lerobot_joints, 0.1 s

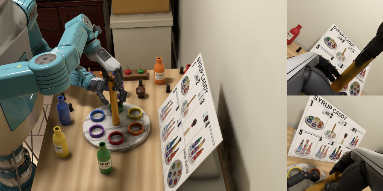R joints 102 -15 -94 86 65 -105 122, 419 118 208, 0 1 -100, 92 -40 0, 17, tips 17 31 124, 21 63 125, 4 63 125. L joints -15 30 -21 124 -45 -10 151, 416 119 133, 48 -87 -5, -87 -48 0, 36, tips 15 -21 124, 21 -72 125, 4 -72 125. Torso joints 323. Base. Camera 789 -874 1026, -20 74 -64, 97 23 -4
{"right_j1.pos": 101.8, "right_j2.pos": -15.5, "right_j3.pos": -94.3, "right_j4.pos": 86.1, "right_j5.pos": 64.7, "right_j6.pos": -105.2, "right_j7.pos": 122.0, "right_grip.pos": 17, "right_thumb_x.pos": 16.8, "right_thumb_y.pos": 31.2, "right_thumb_z.pos": 124.0, "right_index_x.pos": 20.7, "right_index_y.pos": 62.7, "right_index_z.pos": 125.1, "right_middle_x.pos": 4.1, "right_middle_y.pos": 63.1, "right_middle_z.pos": 125.1, "left_j1.pos": -14.6, "left_j2.pos": 30.1, "left_j3.pos": -21.0, "left_j4.pos": 124.4, "left_j5.pos": -44.6, "left_j6.pos": -9.8, "left_j7.pos": 150.8, "left_grip.pos": 37, "left_thumb_x.pos": 15.1, "left_thumb_y.pos": -21.1, "left_thumb_z.pos": 124.2, "left_index_x.pos": 21.5, "left_index_y.pos": -72.0, "left_index_z.pos": 125.1, "left_middle_x.pos": 3.8, "left_middle_y.pos": -71.9, "left_middle_z.pos": 125.2, "t1.pos": 323.3, "forward.pos": 0.0, "left.pos": 0.0, "turn_left.pos": 0.0}

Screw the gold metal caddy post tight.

{"right_j1.pos": 102.4, "right_j2.pos": -18.2, "right_j3.pos": -95.2, "right_j4.pos": 81.6, "right_j5.pos": 67.6, "right_j6.pos": -107.7, "right_j7.pos": 127.2, "right_grip.pos": 2, "right_thumb_x.pos": 19.9, "right_thumb_y.pos": 48.5, "right_thumb_z.pos": 118.0, "right_index_x.pos": 20.2, "right_index_y.pos": 51.0, "right_index_z.pos": 120.8, "right_middle_x.pos": 4.8, "right_middle_y.pos": 57.2, "right_middle_z.pos": 122.2, "left_j1.pos": -14.6, "left_j2.pos": 30.1, "left_j3.pos": -21.0, "left_j4.pos": 124.3, "left_j5.pos": -44.7, "left_j6.pos": -9.7, "left_j7.pos": 150.8, "left_grip.pos": 38, "left_thumb_x.pos": 14.9, "left_thumb_y.pos": -21.1, "left_thumb_z.pos": 124.2, "left_index_x.pos": 21.4, "left_index_y.pos": -72.1, "left_index_z.pos": 125.1, "left_middle_x.pos": 3.7, "left_middle_y.pos": -71.8, "left_middle_z.pos": 125.2, "t1.pos": 323.5, "forward.pos": -0.2, "left.pos": -0.1, "turn_left.pos": 0.0}
